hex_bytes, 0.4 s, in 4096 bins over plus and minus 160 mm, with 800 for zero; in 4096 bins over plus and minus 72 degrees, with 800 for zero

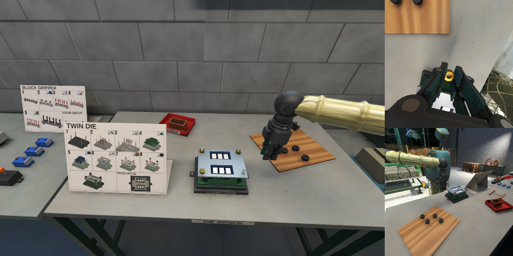R 312 501 469, 1 100 1, -4 1 -100, 17. Base. Camera 660, 0 62 79, 100 0 0

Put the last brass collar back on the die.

3F39F3768800800800E5F800800800
